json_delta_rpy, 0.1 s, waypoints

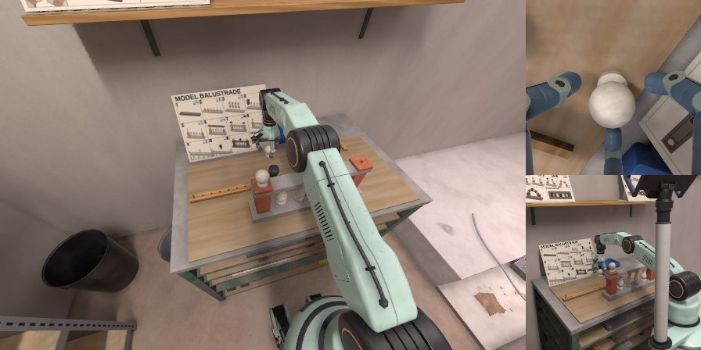R 679 5 53, 0 0 -100, 100 0 0, 64, tips 0 -40 147, 34 20 147, -35 20 147. Base. Head -14 50. Camera 47 191 646, 62 -16 -77, -24 -97 0

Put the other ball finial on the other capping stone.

{"arm": {"position": {"x": -1.2, "y": -0.7, "z": 0.1}, "grip": 0.32, "thumb": {"thumb_x": 0.0, "thumb_y": 10.9, "thumb_z": 0.0}, "index": {"index_x": -8.6, "index_y": -5.1, "index_z": 0.0}, "middle": {"middle_x": 7.6, "middle_y": -4.5, "middle_z": 0.0}}, "base": {"forward": -0.5, "left": 0.1, "turn_left": 0.0}, "head": {"pan": 0.0, "tilt": 0.1}}
